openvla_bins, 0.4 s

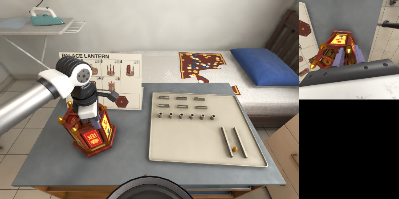R -192 80 536, -1 68 73, 23 71 -66, 30. Base. Head 0 47. Camera 646, 0 -68 -73

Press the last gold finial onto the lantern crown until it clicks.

128 117 116 128 128 128 74 128 128 128 128 128
